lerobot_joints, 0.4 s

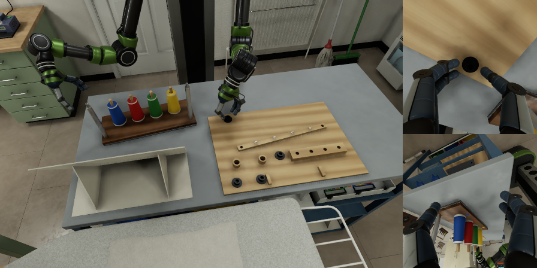R joints 70 21 103 46 -104 159, 345 -602 96, 14 39 -91, -94 33 0, 110, tips 0 -65 146, 12 62 147, -12 63 147. L joints -17 16 104 28 -90 134, 559 25 46, 8 3 -100, 35 -94 0, 38, tips 0 28 145, 12 -27 147, -12 -27 146. Torso joints 597. Base. Camera 1207 -209 813, -59 10 -80, 21 98 -4
{"right_j1.pos": 69.7, "right_j2.pos": 20.6, "right_j3.pos": 103.0, "right_j4.pos": 46.4, "right_j5.pos": -104.0, "right_j6.pos": 158.7, "right_grip.pos": 87, "right_thumb_x.pos": 0.0, "right_thumb_y.pos": -64.7, "right_thumb_z.pos": 146.0, "right_index_x.pos": 11.5, "right_index_y.pos": 62.3, "right_index_z.pos": 147.1, "right_middle_x.pos": -11.5, "right_middle_y.pos": 62.9, "right_middle_z.pos": 146.8, "left_j1.pos": -17.2, "left_j2.pos": 16.2, "left_j3.pos": 104.0, "left_j4.pos": 28.1, "left_j5.pos": -90.1, "left_j6.pos": 133.5, "left_grip.pos": 30, "left_thumb_x.pos": 0.0, "left_thumb_y.pos": 28.3, "left_thumb_z.pos": 145.1, "left_index_x.pos": 11.5, "left_index_y.pos": -26.9, "left_index_z.pos": 146.6, "left_middle_x.pos": -11.5, "left_middle_y.pos": -27.2, "left_middle_z.pos": 146.4, "t1.pos": 597.5, "forward.pos": 0.0, "left.pos": 0.0, "turn_left.pos": 0.0}

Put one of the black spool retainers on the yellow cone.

{"right_j1.pos": 69.7, "right_j2.pos": 20.6, "right_j3.pos": 103.0, "right_j4.pos": 46.4, "right_j5.pos": -104.0, "right_j6.pos": 158.7, "right_grip.pos": 87, "right_thumb_x.pos": 0.0, "right_thumb_y.pos": -64.6, "right_thumb_z.pos": 146.1, "right_index_x.pos": 11.5, "right_index_y.pos": 62.7, "right_index_z.pos": 147.0, "right_middle_x.pos": -11.5, "right_middle_y.pos": 63.3, "right_middle_z.pos": 146.7, "left_j1.pos": -17.3, "left_j2.pos": 15.9, "left_j3.pos": 103.6, "left_j4.pos": 28.1, "left_j5.pos": -89.4, "left_j6.pos": 133.2, "left_grip.pos": 31, "left_thumb_x.pos": 0.0, "left_thumb_y.pos": 28.6, "left_thumb_z.pos": 145.1, "left_index_x.pos": 11.5, "left_index_y.pos": -27.5, "left_index_z.pos": 146.6, "left_middle_x.pos": -11.5, "left_middle_y.pos": -27.6, "left_middle_z.pos": 146.4, "t1.pos": 597.5, "forward.pos": 0.0, "left.pos": 0.0, "turn_left.pos": 0.0}
